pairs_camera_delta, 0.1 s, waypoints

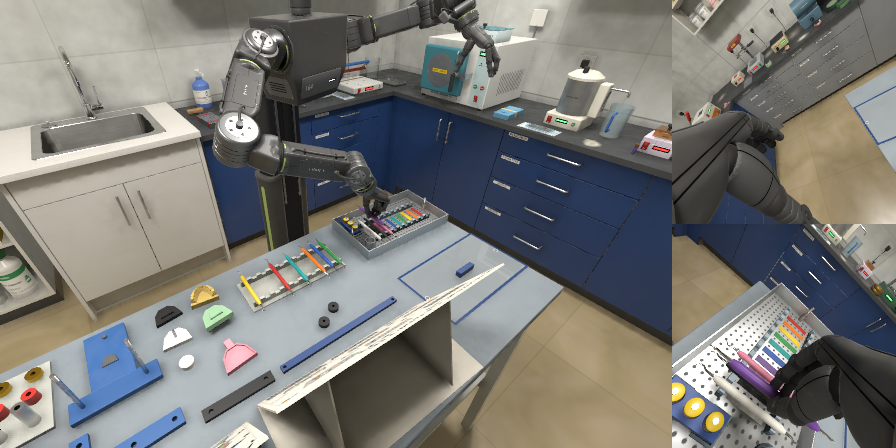R 108 -30 989, -7 82 57, 83 -27 49, 5, tips 13 31 105, 20 48 106, 5 49 105, -8 35 48, -18 35 43. L 394 -437 932, 0 80 60, -80 -36 48, 81, tips 13 10 103, 18 -89 104, 3 -90 105, -11 -90 102, -24 -88 86. Base. Camera 647, 0 -80 -60

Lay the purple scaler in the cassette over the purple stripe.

R: position x=+49 y=-11 z=+37 rotation rx=+0.3 ry=+0.8 rz=-0.7 grip=-5 thumb thumb_x=+2 thumb_y=+14 thumb_z=-6 index index_x=-1 index_y=-7 index_z=-2 middle middle_x=-1 middle_y=-6 middle_z=-3 ring ring_x=+0 ring_y=+0 ring_z=+0 little little_x=+0 little_y=+0 little_z=+1 | L: position x=-1 y=+0 z=+0 rotation rx=-0.1 ry=+0.0 rz=+0.0 | base forward=+0 left=+0 turn_left=+0.0
